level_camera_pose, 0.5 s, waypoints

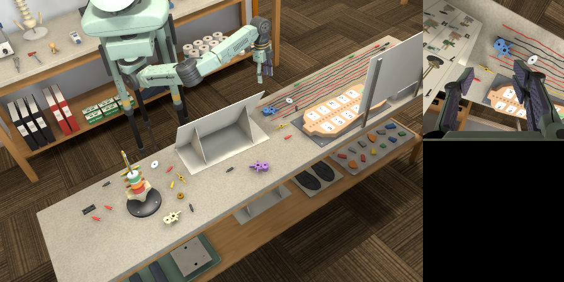R 133 1038 1418, 5 99 -10, 57 6 82, 63. Base. Camera 2039, -8 71 70, 99 11 0
R533760605505599490557506582063 B500500500

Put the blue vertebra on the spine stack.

R535790606502600498502502600056
